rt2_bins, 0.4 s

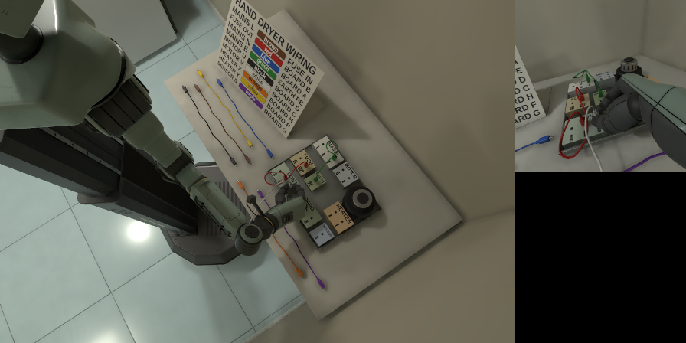R 427 -68 933, 2 71 -71, 100 -1 2, 0, tips 22 45 148, 21 70 150, 8 54 75, -14 52 67. Base. Camera 396 -329 2045, -7 28 -96, 100 -3 -8

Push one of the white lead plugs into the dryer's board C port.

0 128 128 120 130 128 128 255 128 139 122 130 117 122 128 128 128 128 128 128 128 128 128
